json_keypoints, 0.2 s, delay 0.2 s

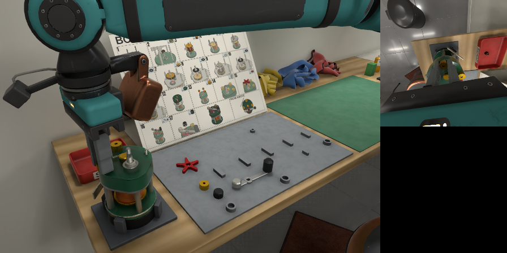R 827 349 135, 0 0 -100, 82 -57 0, 19. Camera 578 667 409, 26 -83 -49, -96 -29 -2
{"arm": {"points": [827.3, 349.0, 255.4, 811.5, 359.8, 135.4, 843.3, 337.8, 135.4]}}

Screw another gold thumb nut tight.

{"arm": {"points": [827.4, 349.2, 257.5, 805.6, 364.3, 137.4, 849.6, 333.9, 137.5]}}
